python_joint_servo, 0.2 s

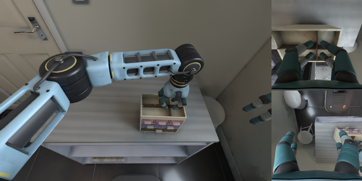R joints 46 121 -31 134 -62 88 114, 285 -380 319, 0 0 -100, 0 100 0, 112, tips 19 -66 131, 19 66 131, -19 66 131, -19 -66 131. L joints 85 -11 -90 71 -95 89 -10, 405 -142 181, 0 0 -100, -5 -100 0, 16, tips 19 16 131, 19 -16 131, -19 -16 131, -19 16 131. Torso joints 731. Base. Head 0 53. Camera 127 -3 633, 60 0 -80, 0 -100 0
right.servo_j([0.801, 2.106, -0.543, 2.341, -1.084, 1.544, 1.992])
right.gripper.move(0.112)
right.move_thumb(0.019, -0.066, 0.131)
right.move_index(0.019, 0.066, 0.131)
right.move_middle(-0.019, 0.066, 0.131)
right.move_ring(-0.019, -0.066, 0.131)
left.servo_j([1.491, -0.187, -1.570, 1.247, -1.654, 1.558, -0.183])
left.gripper.move(0.016)
left.move_thumb(0.019, 0.016, 0.131)
left.move_index(0.019, -0.016, 0.131)
left.move_middle(-0.019, -0.016, 0.131)
left.move_ring(-0.019, 0.016, 0.131)
torso.move(0.731)
base.move(0.000, 0.000, 0.000)
head.move(-0.001, 0.920)

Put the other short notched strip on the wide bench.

left.servo_j([1.478, -0.188, -1.582, 1.243, -1.662, 1.544, -0.185])
left.move_thumb(0.019, 0.017, 0.131)
left.move_index(0.019, -0.017, 0.131)
left.move_middle(-0.019, -0.017, 0.131)
